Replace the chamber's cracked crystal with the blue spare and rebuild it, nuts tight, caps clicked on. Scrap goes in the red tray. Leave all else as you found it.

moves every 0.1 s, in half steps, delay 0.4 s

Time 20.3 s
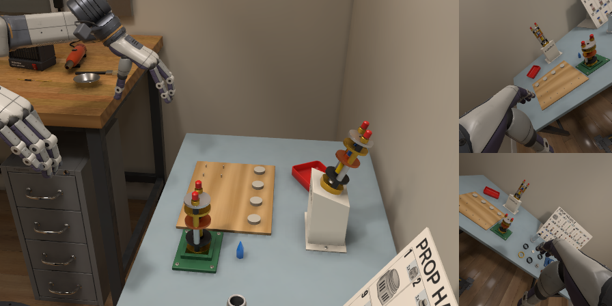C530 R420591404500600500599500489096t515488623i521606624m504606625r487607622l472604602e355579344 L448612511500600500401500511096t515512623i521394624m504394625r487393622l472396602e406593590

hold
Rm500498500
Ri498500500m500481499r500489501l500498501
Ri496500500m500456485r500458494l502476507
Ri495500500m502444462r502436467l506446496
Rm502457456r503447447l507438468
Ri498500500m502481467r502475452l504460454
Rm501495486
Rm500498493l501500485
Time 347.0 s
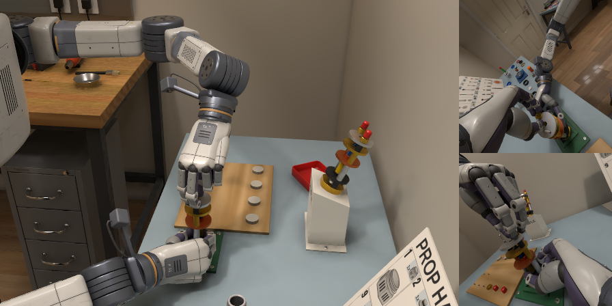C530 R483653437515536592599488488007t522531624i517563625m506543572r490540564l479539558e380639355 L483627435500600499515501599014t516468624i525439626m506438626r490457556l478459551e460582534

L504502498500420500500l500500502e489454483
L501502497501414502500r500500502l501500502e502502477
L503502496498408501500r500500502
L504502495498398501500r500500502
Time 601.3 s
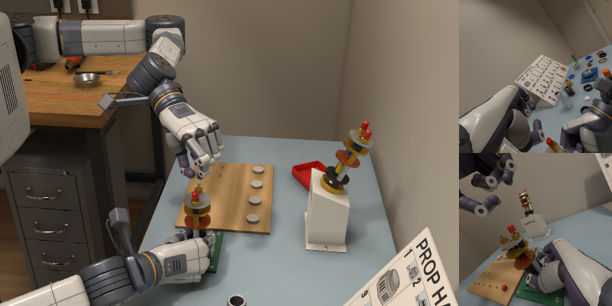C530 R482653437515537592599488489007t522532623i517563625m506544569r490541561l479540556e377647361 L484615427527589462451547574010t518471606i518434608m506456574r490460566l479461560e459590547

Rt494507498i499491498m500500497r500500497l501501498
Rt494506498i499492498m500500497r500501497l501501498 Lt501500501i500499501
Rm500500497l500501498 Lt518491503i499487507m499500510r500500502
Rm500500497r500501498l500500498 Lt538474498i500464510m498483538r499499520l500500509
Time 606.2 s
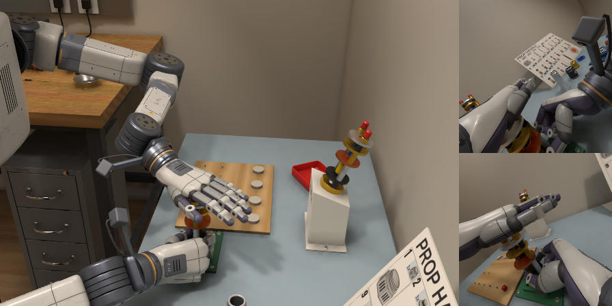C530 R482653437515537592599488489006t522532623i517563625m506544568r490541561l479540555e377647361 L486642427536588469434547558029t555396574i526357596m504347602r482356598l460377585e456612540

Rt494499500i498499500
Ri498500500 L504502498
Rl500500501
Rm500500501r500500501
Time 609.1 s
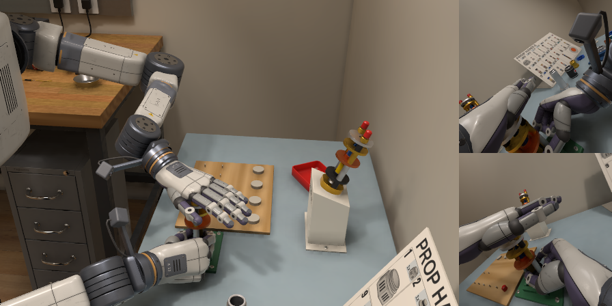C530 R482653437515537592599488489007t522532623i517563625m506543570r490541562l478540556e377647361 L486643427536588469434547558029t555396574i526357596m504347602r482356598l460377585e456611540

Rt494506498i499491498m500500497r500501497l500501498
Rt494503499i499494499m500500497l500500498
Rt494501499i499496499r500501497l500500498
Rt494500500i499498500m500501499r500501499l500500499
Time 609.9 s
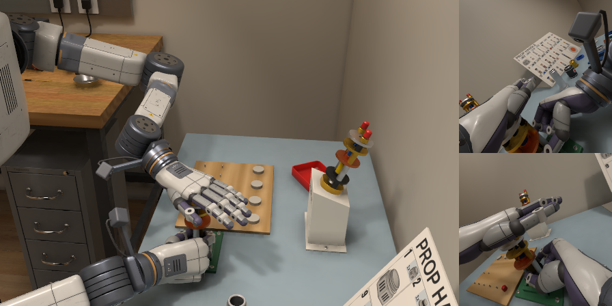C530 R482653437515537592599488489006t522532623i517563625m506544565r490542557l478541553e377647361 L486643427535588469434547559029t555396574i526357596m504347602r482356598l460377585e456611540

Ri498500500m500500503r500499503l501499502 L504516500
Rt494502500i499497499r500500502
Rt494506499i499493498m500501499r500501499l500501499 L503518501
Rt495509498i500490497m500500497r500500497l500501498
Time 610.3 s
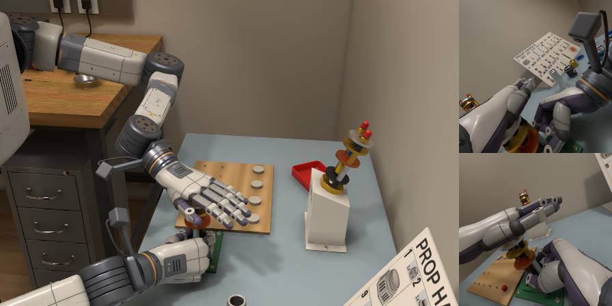C530 R482653437515537592599488489007t522532623i517563625m506543569r490541561l479540555e377647361 L486643427535588469434547559029t555396574i526357596m504347602r482356598l460377585e456611540

Rr500500497 L503520501
Rt494507498i499491498m500500497r500501497l500501498 L503522501
Rt494504499i499493499m500500497r500501497l500501498
Rt494502499i499495499m500500497l500501498
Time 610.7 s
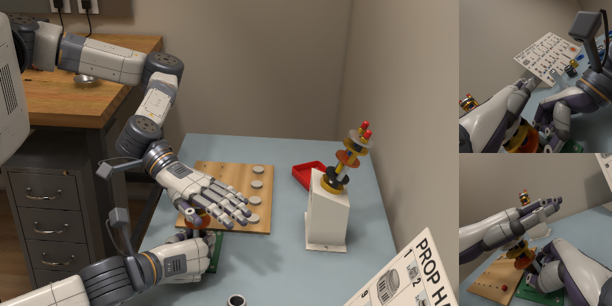C530 R482653437515537592599488489006t522532623i517563625m506544569r490541561l479540555e377647361 L486644427535588469434547559029t555396574i526357596m504347602r482356598l460377585e456612540

R500528500t494501500i499497499m500501498 L503522501498498501500
Rt494500500i499498499m500500501r500500501l501500500
Rt494499500i498499500m500500503r500500502l501499502
Rm500499504r500499503l501499503
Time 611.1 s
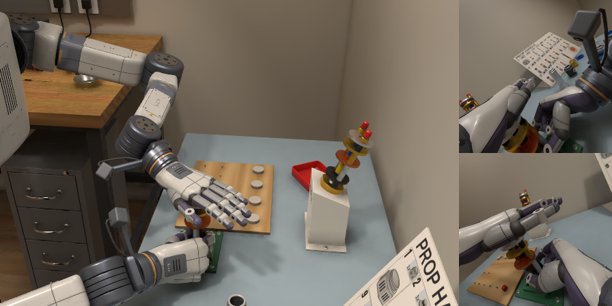C530 R482653437515537592599488489006t522532623i517563625m506544565r490542557l478541552e377647361 L486644427535588470434547559029t555396574i526357596m504347602r482356598l460377585e456612540

Rt494501500i499496500
R501528502m500500501l500500501
Rt494500500i499498499m500500499r499500500
Rt494499500i498499499m500501500
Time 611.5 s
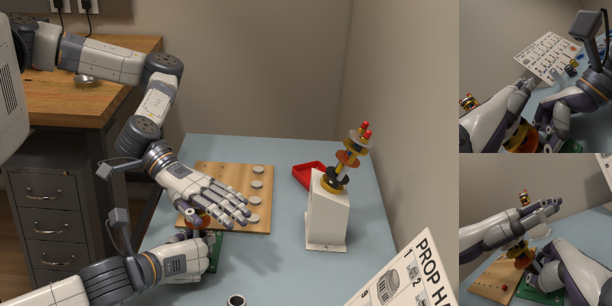C530 R482653437515536592599488489006t522532623i517564625m506544567r490542559l479540554e377647362 L485644427535589470433546559029t555396574i526357596m504347602r482356598l460377585e456612540

Rt494498500i498500499m500500501r500500501l500500501
Rt493499500i498499500m500500502r500500502 L503524501
Rt494503499i499494499r500500501
Rt495509497i500489497m500500499r500500499l501500499 L503526501
Rt495515496i500483495m500500497r500501497l500500498
Rt495513496i500485495 L503528501
Rt495511497i500486496m500500497r500501497l500501498
Rt495507498i500490497m500500497l501501498
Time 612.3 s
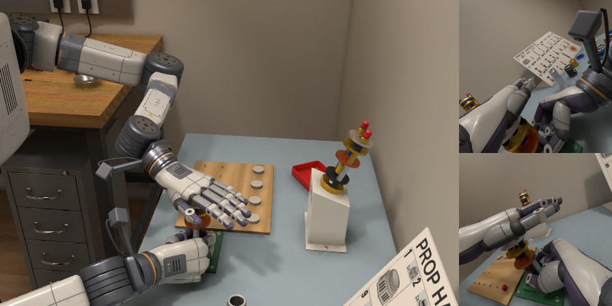C530 R482653437515537592599488489006t522533623i518564625m506544568r490541561l479540555e377647362 L485644427535589470433546559029t555396574i526357596m504347602r482356598l460377585e456612540

Rt495503499i500493498r500501498
Rt494501500i499496499m500501498
Rt494500500i499497499m500501500
Rt494499500i499498500m500500502r500499501l500499501
Rt494498500i498499500m500499504r500499503l500499502
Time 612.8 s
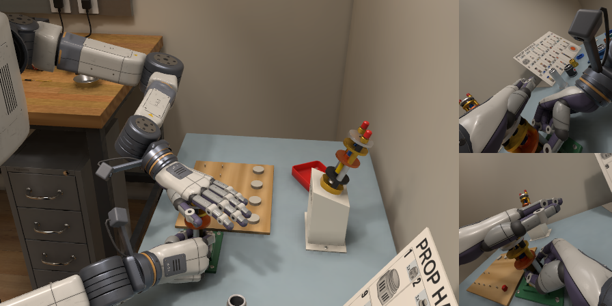C530 R482653437515537592599487489005t521533623i517564625m506544564r490542557l478541552e377647362 L485644427535589470433546559029t555396574i526357596m504347602r482356598l460377585e456612540

Rt494499500i499498500l500499503
Rt494501500i499496499m500500502l500500502
Rt494503500i499495499m500501500l501500500 L503526501
Rt494504499i499494498m500501498r500501498l500501498 L503522501
Rt494503499i499495499 L503516501
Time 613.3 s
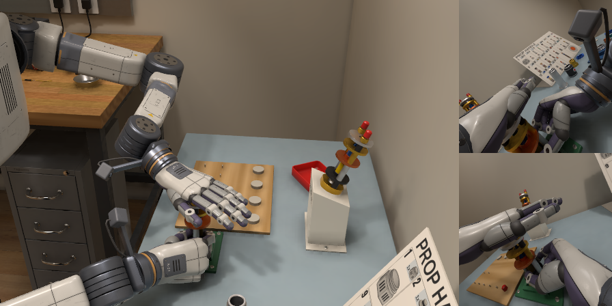C530 R482653437515537592599488489006t522532623i517564625m506544567r490542559l478540554e377647362 L485644427535589470433546559029t555396574i526357596m504347602r482356598l460377585e456612540

Rt494501499i499496499 L504512500
Rt494501500 L504506500
Rt494503500i499495499 L504500500
Rt494506499i499492498m500500499 L504496500
Rt494507498i499491498r499500499l500500499 L504492498
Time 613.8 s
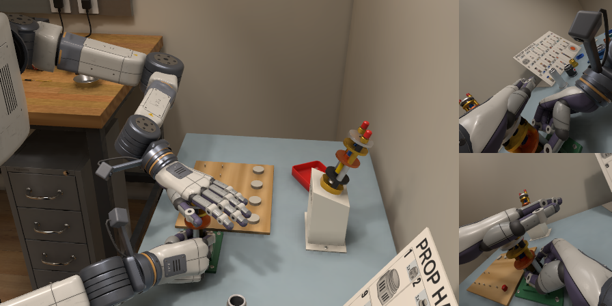C530 R482653437515536592599488489007t522532623i517564625m506545565r490542558l478541553e377647362 L485644427535589470433546559029t555396574i526357596m504347602r482356598l460377585e456612540

Rt494504499i499494499m500500498 L504488498
Rt494502499i499496499 L504484498
Rt494501500i499498500m500500501l501500500 L504482500e504482500
Rt493500500i498499500m500500502r500500501l501500501 L504482500
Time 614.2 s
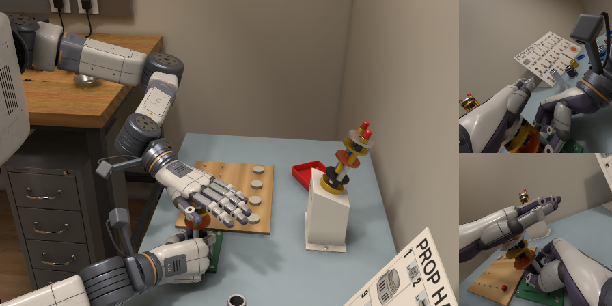C530 R482653437515536592599488489007t522532624i517563625m506545565r490542558l478541552e377647361 L485642427535588469433547558029t555396574i526357596m504347602r482356598l460377585e456612540

Rt493499500i498500500m500499504r500499503l501499502 L504484500
Rt493498500m500499504r500499504l501499503 L504490498
Ri498501500m500499504l501499503
Rm500500503r500499503l500499503 L504500498
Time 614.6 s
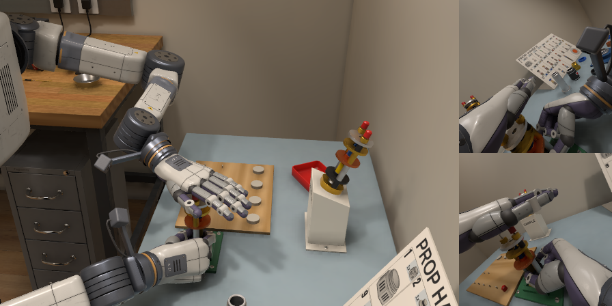C530 R482653437515537592599488489007t522532624i518563625m506545565r489542557l478541552e377647362 L486638427536588469433547558029t555396574i526357596m504347602r482356598l460377585e457609540

Rt493500500i498499500
Rt494503499i499496499m500500499r501500500l501500500
Rt494506499i499493498m500500497r500501497l501501498
Rt494505499i499494498
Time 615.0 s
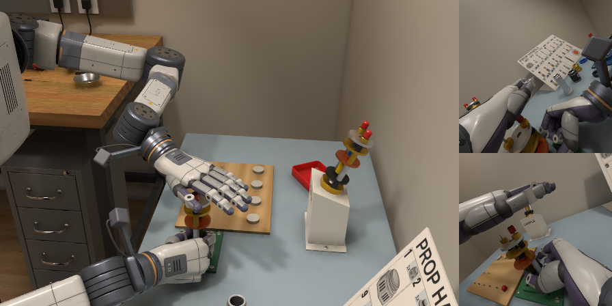C530 R482653437515536592599488489007t522532623i517563625m506543570r490541562l478540556e377647362 L485636427536588469433547558029t555396574i526357596m504347602r482356598l460377585e457608540

Rt494506499i499493498m500500497l500500498 L504500500
Rt494504499i499494499m500500497r500501497l500500498 L504494500
Ri499495499 L504482500
Rt494502499i499496499m500501498l500501498 L503472501
Rt493501500i498498500m500501500l500501499 L502460504502498504500
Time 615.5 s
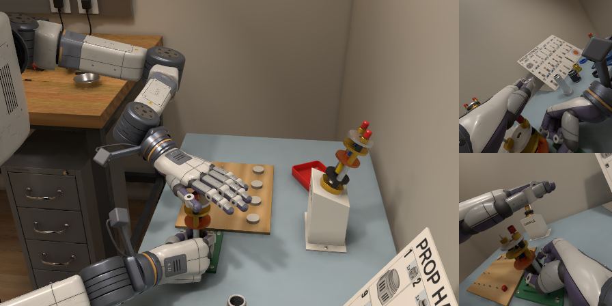C530 R482653437515536592599488489006t522532623i517563625m507544567r490542560l479540554e377647362 L485636427535588469433547558029t555396574i526357596m504347602r482356598l460377585e457608540

Rt493500500i498499500m500500502r500500501l500500501 L501454506504492507500e509460491
Ri498498500r500499502 L501452506505484511500e510456479
Ri498499500m500500503r500499503l501499502 L501458506509476518500e509458469
Rt493499500i498500500m500500502l501500502 L501466506510468524500e507460456
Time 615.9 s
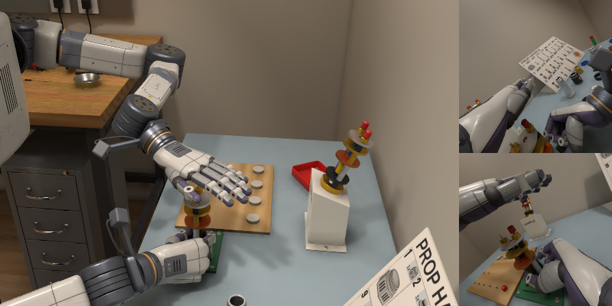C530 R482653437515536592599488489007t522532623i517563625m507544564r490542557l478541552e377647362 L485631428535589469433547558029t555396574i526357596m504347602r482356598l460377585e458605540

Rm500500503r500500502l501500502 L501470506512462528500
Rt493498500i498501500r500500502 L501476506513462529500
Rm500500503r500499502l500499502 L502478508515462529500
Rr500499502 L502484508514464527500
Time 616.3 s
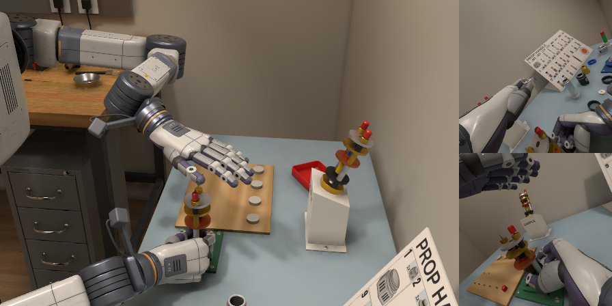C530 R482653437515536592599488489007t522532624i517563625m507544567r490541560l479540554e377647362 L485622430529593479420536548029t555396574i526357596m504347602r482356598l460377585e460596535

Rt494501500i499498500 L502488508512468523500
Rt494506499i499494499m500500498r500501499l500501499 L501492506509474518500
Rt495509498i500490497m500500497r500500497l501501498 L501494506507480514500
Rt494507498i499492498 L503496505505486511500e499484485
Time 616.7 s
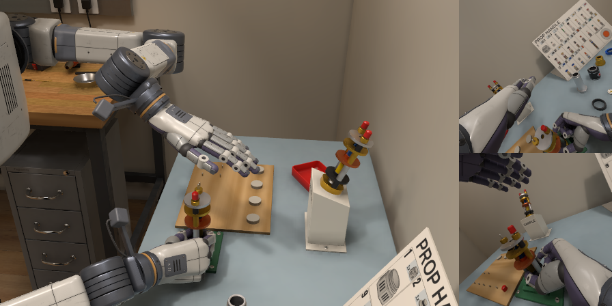C530 R482653437515536592599488489007t522531623i517563625m507544570r490541562l479540556e377647362 L483617432514599493405515527029t555396574i526357596m504347602r482356598l460377585e460590524

Rt494504499i499495499m500500497r500500497l501501498 L503500505504490507500e499478498
Rt494502499i499497499m500500497r500501497l500500498
Rt493501500i498498500 L503502501
Rt493500500i498499500m500501500r499501500
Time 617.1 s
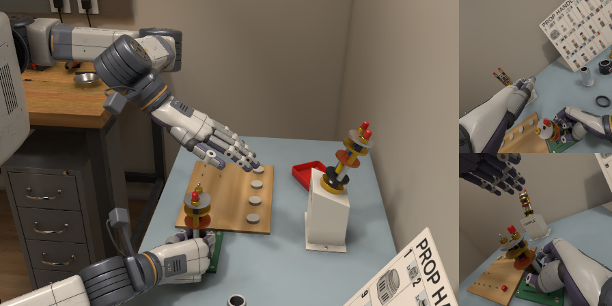C530 R482653437515536592599488489006t522532624i518563625m507544568r490541560l479540555e377647362 L482615433504600499401504513029t555396574i526357596m504347602r482356598l460377585e459587519

Rt493499500m500500502r499500502l500500501
Ri498500500m500500503r500500503l500500502
Rt493498500i498501500m500499503r500499503
Rl501499502 Lt503501501i500501502
Rm500500502r500499502 Lt518516510i497508509m499519515r500506506l500501501
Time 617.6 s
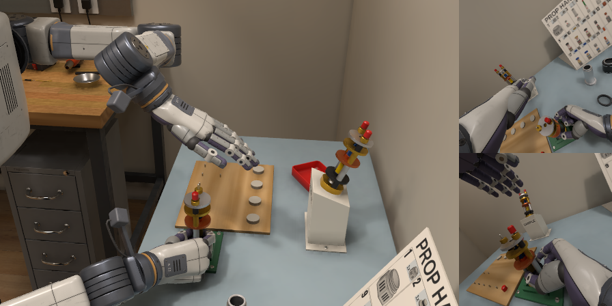C530 R482653437515536592599488489007t522532624i517563625m507544566r490542558l479540553e377647362 L482615434503600500401503511029t555396574i526357596m504347602r482356598l460377585e459585519

Lt522544528i492521519m499566523r502538522l502518514
Lt503574544i490529522m501600494r505586510l509556517
Lt462591542i492529518m503587458r507596468l517579489
Lt445573526i497520510m500546452r506565448l516564462
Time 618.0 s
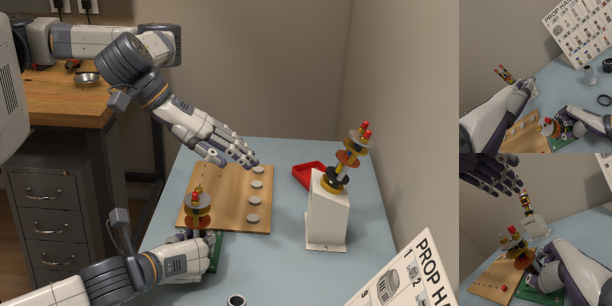C530 R482653437515536592599488489007t522532623i517563625m507543569r490541561l479540556e377647362 L482615434503600500401503511030t557397575i526357597m504347602r482356598l460377585e459585519

Lt451547507i497510504m500511472l513529459
Lt474523497m501502493l506504480
Lt488510497m501500497r500500495l501500494
Rt494500500i498499500m500500501l500500501 Ll501499497
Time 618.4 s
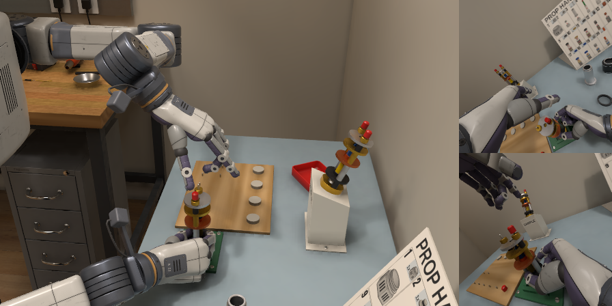C530 R482653437515536592599488489007t522532623i517563625m507544570r490540562l479539556e377647362 L482615434503600500401503511043t555478623i517388621m505452591r489453595l468449593e459585519

Rt494505499i499495498m500500499l500501500 Ll500500498
Rt495509498i500490497m500500497r500501498l500501498 Ll500500499
Rt495511498i500489497r500500497
Rt495513496i500485496m500500497l501501498
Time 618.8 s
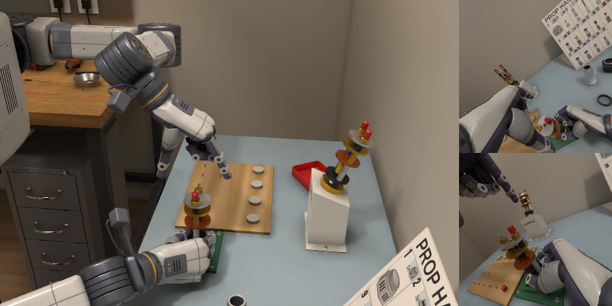C530 R482653437515536592599488489007t522532623i517563625m507544570r490540562l479539556e377647362 L482615434503600500401503511071t516511623i515394623m506456575r490460567l479461561e459585519

Rt495512496i500487496m500500497r500501497l500501498
Rt494508497i499490497m500500497r500501497l500501498
Rt494504499i499494498m500500497
Rt494502500i499496499m500501498r500501498l500500498
